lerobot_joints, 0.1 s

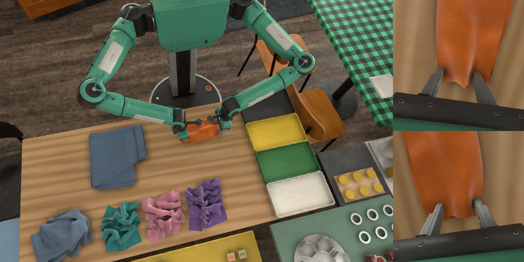R joints 91 35 -120 110 -98 54 -14, 496 -124 17, -1 14 -99, 100 0 -1, 55. L joints 77 32 -103 108 -105 63 -12, 494 56 17, 0 -21 -98, -100 0 0, 53. Torso joints 644. Base. Camera 1034 -239 1293, -39 13 -91, 25 97 3
{"right_j1.pos": 90.8, "right_j2.pos": 35.3, "right_j3.pos": -119.9, "right_j4.pos": 110.3, "right_j5.pos": -97.7, "right_j6.pos": 54.5, "right_j7.pos": -14.0, "right_grip.pos": 50, "left_j1.pos": 76.9, "left_j2.pos": 32.2, "left_j3.pos": -102.6, "left_j4.pos": 108.2, "left_j5.pos": -104.8, "left_j6.pos": 63.5, "left_j7.pos": -11.7, "left_grip.pos": 49, "t1.pos": 644.1, "forward.pos": 0.0, "left.pos": 0.0, "turn_left.pos": 0.0}

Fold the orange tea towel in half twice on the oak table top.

{"right_j1.pos": 90.4, "right_j2.pos": 35.1, "right_j3.pos": -120.3, "right_j4.pos": 110.1, "right_j5.pos": -98.8, "right_j6.pos": 54.1, "right_j7.pos": -13.6, "right_grip.pos": 48, "left_j1.pos": 76.6, "left_j2.pos": 32.1, "left_j3.pos": -102.8, "left_j4.pos": 107.8, "left_j5.pos": -105.0, "left_j6.pos": 63.2, "left_j7.pos": -11.9, "left_grip.pos": 47, "t1.pos": 643.1, "forward.pos": 0.0, "left.pos": 0.0, "turn_left.pos": 0.0}
